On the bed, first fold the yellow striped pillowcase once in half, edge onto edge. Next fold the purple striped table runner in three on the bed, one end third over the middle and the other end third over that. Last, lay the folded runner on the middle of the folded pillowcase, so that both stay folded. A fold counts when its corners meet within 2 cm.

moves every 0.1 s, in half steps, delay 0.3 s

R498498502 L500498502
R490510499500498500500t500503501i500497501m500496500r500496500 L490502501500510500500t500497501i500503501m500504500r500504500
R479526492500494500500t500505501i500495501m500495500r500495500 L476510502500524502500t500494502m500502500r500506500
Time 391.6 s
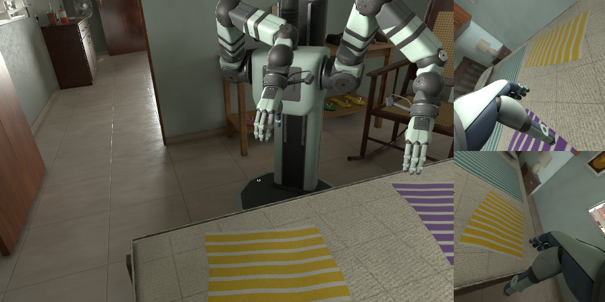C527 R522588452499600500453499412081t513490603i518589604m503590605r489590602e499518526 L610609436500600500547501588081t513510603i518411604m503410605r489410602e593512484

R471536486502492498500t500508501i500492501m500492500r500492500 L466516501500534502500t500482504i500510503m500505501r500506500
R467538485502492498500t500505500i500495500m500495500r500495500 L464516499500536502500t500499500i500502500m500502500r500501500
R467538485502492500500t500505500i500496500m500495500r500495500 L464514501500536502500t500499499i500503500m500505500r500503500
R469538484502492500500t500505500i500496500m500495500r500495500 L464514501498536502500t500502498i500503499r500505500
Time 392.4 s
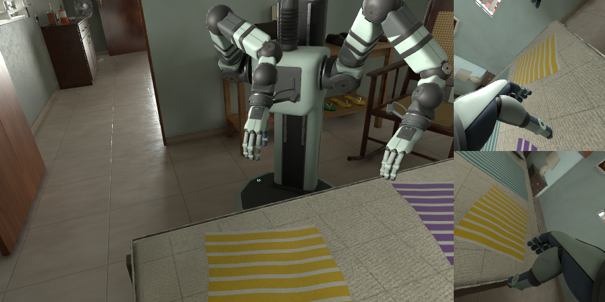C527 R512601446500600502461502408066t513500604i518578605m503579605r490579602e492523522 L599614435498600500577502563070t513502606i518421607m503418605r490419602e597516479

R469538484502492498500t500497500m500498500 L464512501500536502500t500489501i500505500m500502500
R467536485500492498500 L464512499500536502500t500498500i500501500m500501500
R467536487500492500500 L464510499498536502500t500496500i500503500m500502500
R467538487502492500500 L464510501498536502500t500503500i500498500m500501500
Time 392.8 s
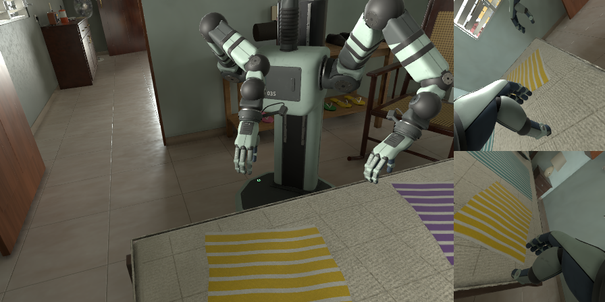C527 R505610443500600504467504406052t513510605i518573606m503575605r490577602e486528519 L591617435497600501592503540063t513499605i518424605m503423605r490423602e597520474

R469538484502492500500 L464512501500536502500t500502500
R469538484500492498500 L464512501500536502500
R467536485500492498500 L464510501500536502500
R467536485502492500500 L464510501500536502500e497522482
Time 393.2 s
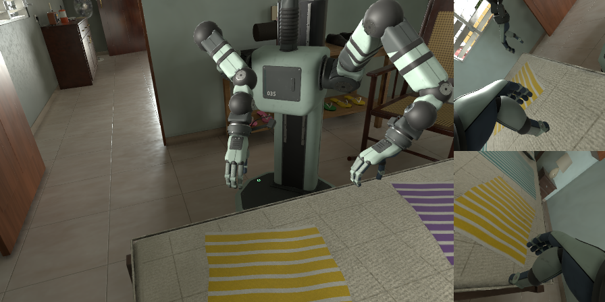C527 R498618439500600505473505404060t513503605i518576605m503575605r490577602e481533516 L583620435496600502599504513058t513496605i518426605m504425605r490424602e595524470

R469538484502492500500 L464512499500536502500e501522484
R469538484500492500500 L464512499500536502500
R469538486500492498500 L464510501500536500500
R469538486502492498500 L464510501500536500500
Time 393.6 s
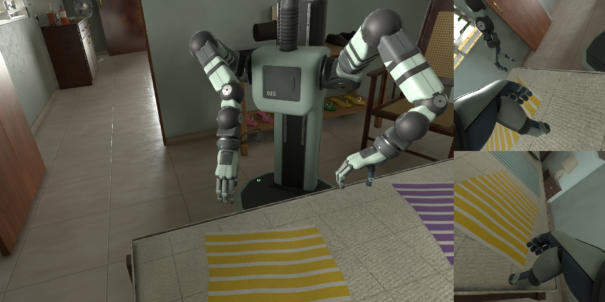C527 R491627435500600507479507403060t513503605i518576605m503575605r490577602e477540514 L575623434495600504599505486060t512497605i518425605m504425605r490424602e593529466

R467540487502492500500 L464512501500536502500e499530482
R471538484500492500500 L464512499500536502500e503530482
R479528490 L464510499498536502500
R490512497500498500500 L464512501498536502500
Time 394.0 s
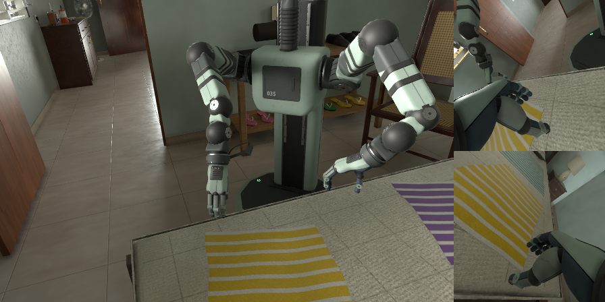C527 R484635432501600508485508401060t513503605i518576605m503575605r490577602e474547511 L568626434496600505591506459060t512497605i518425605m504425605r490424602e591534463

L464514503500536502500e495540482
L464516501500536502500e498544480
L464520499500536502500
L464524501500536502500
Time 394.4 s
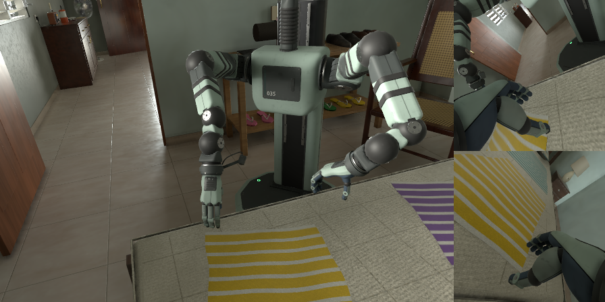C527 R481641430501600509488509401060t513503605i518576605m503575605r490577602e473553510 L560629434496600506576507436060t512497605i518425605m504425605r490424602e589540459

L464526503500536502500
L464528503500536502500
L464528501500536502500
L464528501500536502500
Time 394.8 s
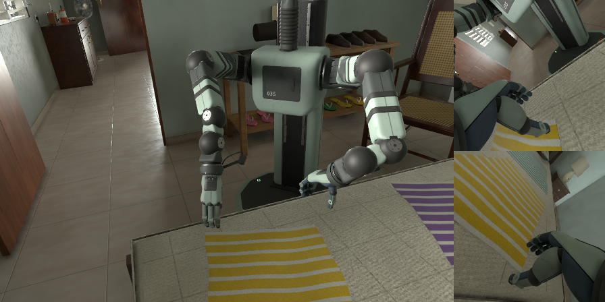C527 R481641430501600509488509401060t513503605i518576605m503575605r490577602e474553510 L552634433497600507556508417060t512497605i518425605m504425605r490424602e587551456

L474520502500526500500
L488508503
hold
hold
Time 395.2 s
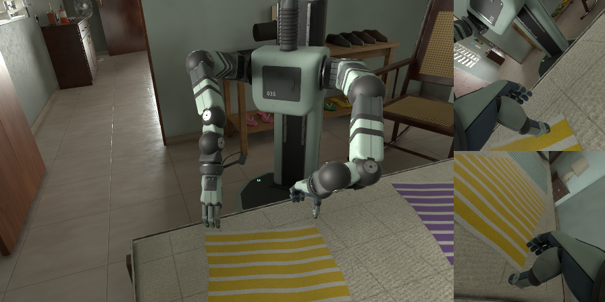C527 R481641430501600509488509401060t513503605i518576605m503575605r490577602e474553510 L544640433497600509531509406060t512497605i518425605m504425605r490424602e584566453

hold
hold
L500498504
R498498504 L500496506
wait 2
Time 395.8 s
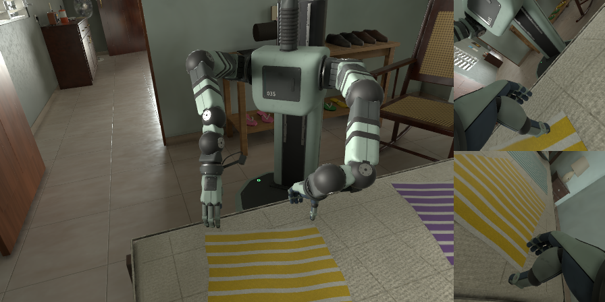C527 R481641430501600509488509401060t513503605i518576605m503575605r490577602e474553510 L544641433498600509530509405060t512497605i518425605m504425605r490424602e583568453

R500502502 L500502502
R498524502500504500500 L503526492
R496548502500508498500 L509550481
R498552502 L509552485
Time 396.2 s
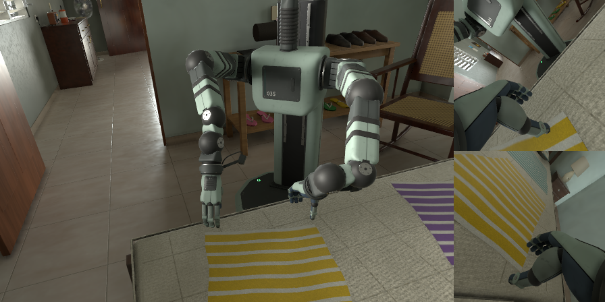C527 R481640430501600509488509401060t513503605i518576605m503575605r490577602e473553510 L544641433498600509530509405060t512497605i518425605m504425605r490424602e583568453

R500542504500502500500 L504540496
R500520504 L498518502
L498504504
hold
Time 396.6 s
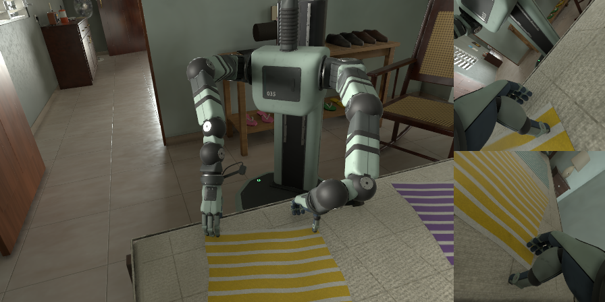C527 R480650430502600509484509402060t513503605i518576605m503575605r490577602e474559508 L545650430498600509530509405060t512497605i518425605m504425605r490424602e584577453

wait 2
R498504502 L500502504
R498508502 L500506504
L500506504
hold
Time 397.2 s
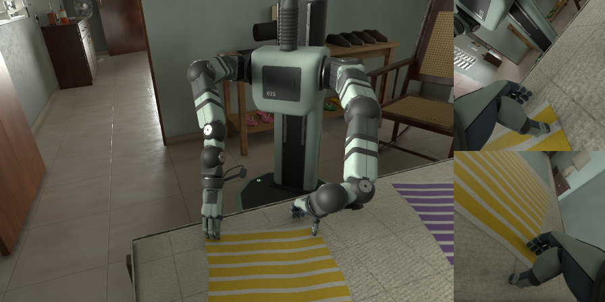C527 R480652430501600509484509402060t513503605i518576605m503575605r490577602e474561508 L545652430498600509530509405060t512497605i518425605m504425605r490424602e583580453

Rm500501500
hold
hold
R500504502 L500506504t500500499
R500508502 L500510504
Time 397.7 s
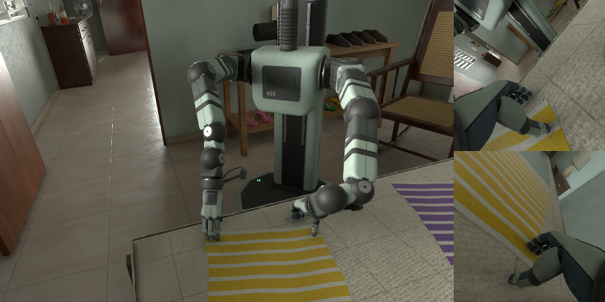C527 R480653430501600509484509402060t513503605i518576605m503575605r490577602e474562508 L545653430498600508530508405060t513497605i518425605m504425605r490424602e583580453

R500508502
Lt499500500
Rm500502501 L502508504
hold
Ri500501500
hold
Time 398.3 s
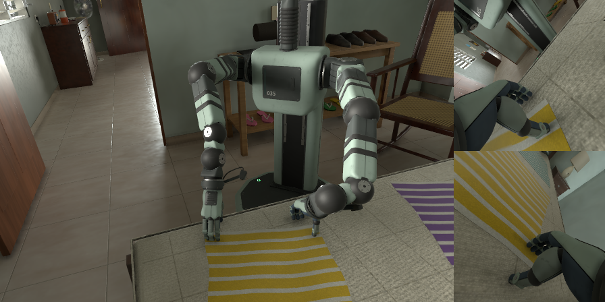C527 R480653430501600508484508402059t513503605i518575605m503575605r490577602e474562507 L545653430498600507530507405059t513497604i518425605m504425605r490424602e583581453

Rm500503501
Lt499501501e502496500
Ri500502500 Le500478498
Rm500504501 Le500472500
Le500478500
Rm500504501 Le500484498
Le500488502
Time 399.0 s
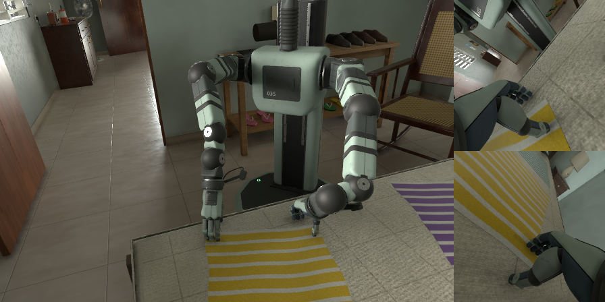C527 R480653430501600508484508402059t513503605i518575605m503574605r490577602e474562507 L545653430498600507530507405059t513496604i518425605m504425605r490424602e582577453

Lt499501500
Rm500505501 Le500498502
Lt499501500
hold
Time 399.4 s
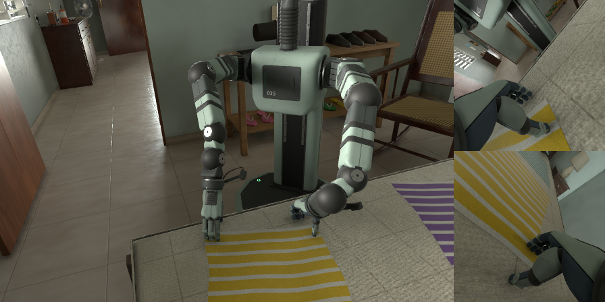C527 R480653430501600508484508402060t513503605i518576605m503575605r490577602e474562507 L545653430498600507530507405059t513497605i518425605m504425605r490424602e582570453

Ri500501499
R497508508502498500500 L499508516
R493506517502494500500i500500499m500506501 L496506530
R488506529502492500500i500499501 L494504549
